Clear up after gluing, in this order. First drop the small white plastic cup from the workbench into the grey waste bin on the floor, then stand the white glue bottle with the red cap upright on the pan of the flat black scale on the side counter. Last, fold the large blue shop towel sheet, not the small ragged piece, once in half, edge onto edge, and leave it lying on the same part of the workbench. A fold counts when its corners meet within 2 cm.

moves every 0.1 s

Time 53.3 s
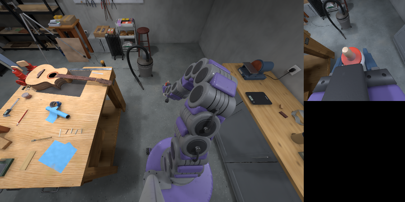C558 R537678397499564577600500501053e554582332 E496558

B540465442
B543462438
B546459434
B548457430
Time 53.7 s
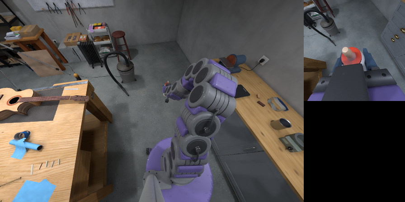C558 R537678397499564577600500501053e557582333 E496558

B550454427
B552453425
B553452423
B553451422
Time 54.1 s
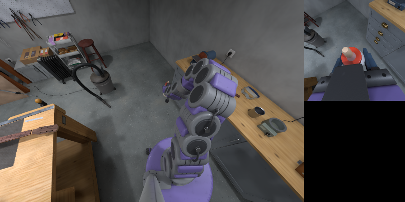C558 R537678396499564577600500501053e552582330 E496558

B553451423
B552452424
B551453425
B550454427
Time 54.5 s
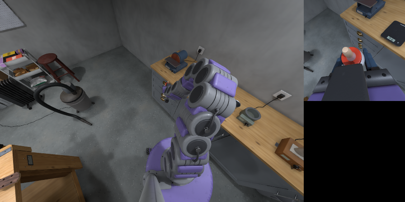C558 R537678396499564577600500501053e556582333 E496558

B548457430
B546459434
B542462439
B539465443
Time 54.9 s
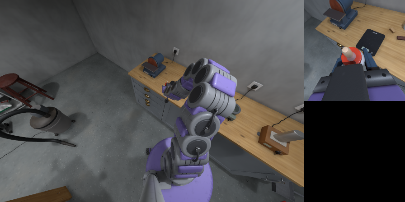C558 R536678396499564577600500501053e551582331 E496558

B536469448
B532472455
B528476461
B523480467
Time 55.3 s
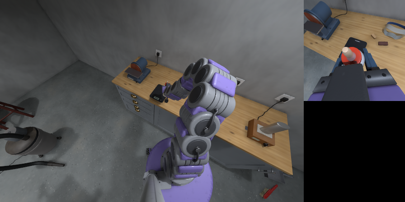C558 R535678396499564577600500501053e553582333 E496558

B517485474
B512490482
B508494490
hold
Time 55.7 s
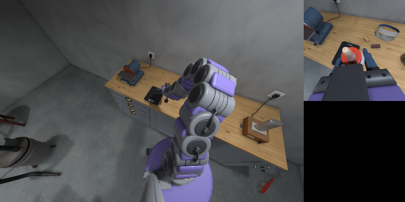C558 R534678396499564577600500501053e552582333 E496558

hold
hold
hold
hold
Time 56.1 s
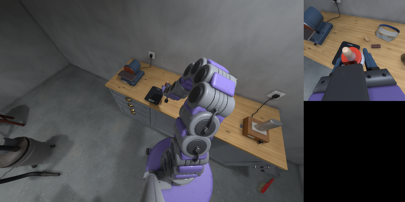C558 R535678396499564577600500501053e554582333 E496558

hold
hold
hold
R494503506500499500500
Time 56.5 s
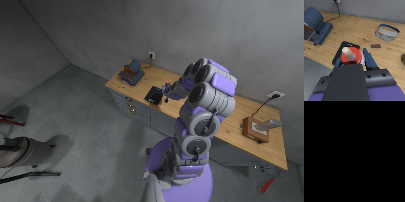C558 R535678397499564577600500502053e554582333 E496558

R488508515500498500500
R480514525500497500500
R474518532500496500500
R470521534500495500500
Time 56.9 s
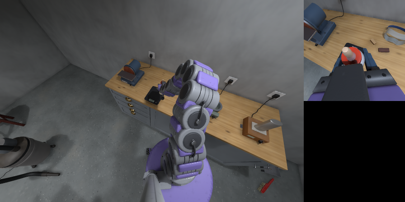C558 R526686410495565576600500507053e547589342 E496558

R470520535501495500500
R471524533500495500500
R474529529500495500500
R483534521
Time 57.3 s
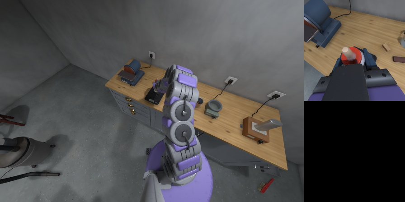C558 R516696423490565576599500513053e536602352 E496558

R491537510
R496530502
R500521498
R501513497
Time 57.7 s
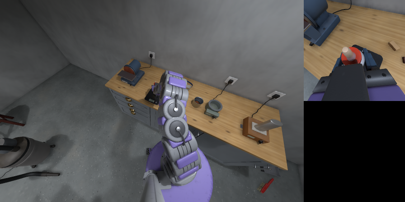C558 R513710426490564576599500513053e531615355 E496558

R501510497
R501505498
hold
hold
